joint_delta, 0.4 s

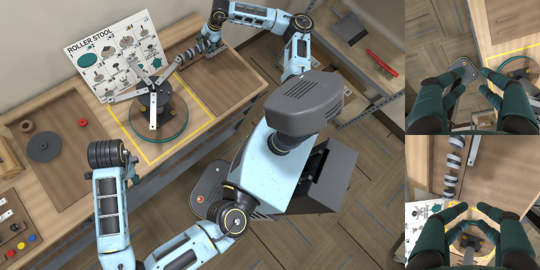R joints 94 76 -91 101 -92 84 27, 488 -397 1019, 16 0 -99, -99 5 -16, 14, tips 18 -15 131, 19 15 131, -19 15 131, -19 -15 131. L joints 105 68 -82 117 -75 106 15, 396 269 1127, 0 -1 -100, 80 -60 1, 26, tips 18 21 131, 19 -21 131, -19 -21 131, -19 21 131. Torso joints 731. Base. Camera 177 303 1861, 11 -34 -93, -86 -51 9

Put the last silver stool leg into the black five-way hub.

R396544461367475331442501t500500500i500501500m500500500r500499500 L500499500499499500500501i500500500m500500499r500500500 B500500500
